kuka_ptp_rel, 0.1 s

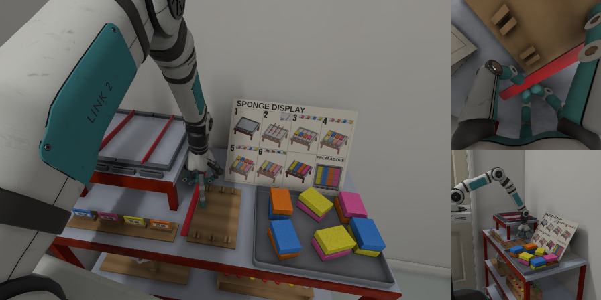R joints -7 58 92 0 31 -92, 615 68 1, -1 0 -100, -15 99 0, 18, tips 0 -17 132, 113 -37 128, 9 13 132, -10 14 132, -107 -35 134. Torso joints 759. Base. Camera 99 -156 596, 76 20 -62, 29 -96 5

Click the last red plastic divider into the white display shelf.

PTP_REL {A1 0.03, A2 -0.15, A3 0.11, A4 -0.01, A5 0.04, A6 -0.02}
GRIP(2.7)
SET_thumb({thumb_x 0.0, thumb_y 1.3, thumb_z -0.1})
SET_index({index_x -1.1, index_y 0.0, index_z 1.0})
SET_little({little_x 2.7, little_y 0.8, little_z 1.6})
